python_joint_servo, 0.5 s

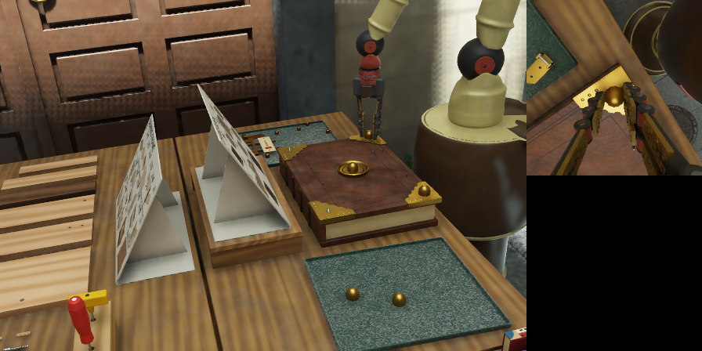R joints 32 -13 38 126 1 28 -78, 301 -168 972, 0 0 -100, -72 70 0, 28. Torso joints 259. Base. Camera 1263 1250 1720, -34 -82 -46, -91 42 -7
arm.servo_j([0.562, -0.230, 0.664, 2.208, 0.009, 0.497, -1.366])
arm.gripper.move(0.028)
torso.move(0.259)
base.move(0.000, 0.000, 0.000)

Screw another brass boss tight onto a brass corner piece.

arm.servo_j([0.557, -0.231, 0.661, 2.212, 0.001, 0.495, -0.244])
arm.gripper.move(0.018)
